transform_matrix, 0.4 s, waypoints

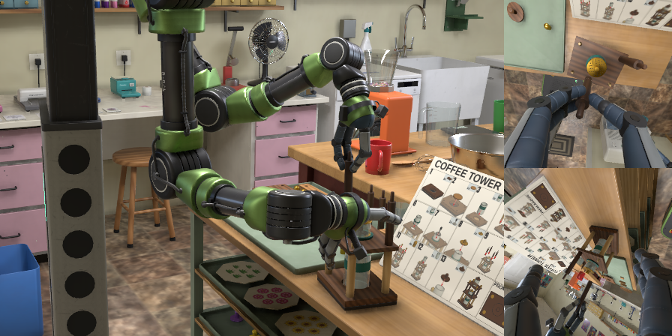R 379 -442 225, 57 54 -62, -81 22 -55, 126, tips 0 -75 146, 12 74 147, -12 74 147. L 461 -208 301, -3 3 -100, 21 -98 -4, 5, tips 0 8 144, 12 -11 145, -12 -16 146. Base. Camera -198 -1606 725, 28 92 -27, 96 -29 2
right matrix: 0.157 -0.808 0.568 0.379 -0.816 0.219 0.536 -0.442 -0.557 -0.548 -0.624 0.225; gripper: 0.126; thumb: 0.000 -0.075 0.146; index: 0.012 0.074 0.147; middle: -0.012 0.074 0.147
left matrix: 0.977 0.211 -0.031 0.461 0.212 -0.977 0.031 -0.208 -0.024 -0.037 -0.999 0.301; gripper: 0.005; thumb: 0.000 0.008 0.144; index: 0.012 -0.011 0.145; middle: -0.012 -0.016 0.146
base: 0.000 0.000 0.000

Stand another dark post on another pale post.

right matrix: 0.157 -0.807 0.569 0.379 -0.816 0.218 0.536 -0.442 -0.557 -0.548 -0.624 0.226
left matrix: 0.979 0.202 -0.028 0.444 0.203 -0.979 0.028 -0.281 -0.022 -0.033 -0.999 0.276; gripper: 0.000; thumb: 0.000 -0.008 0.136; index: 0.012 0.001 0.140; middle: -0.012 0.001 0.138
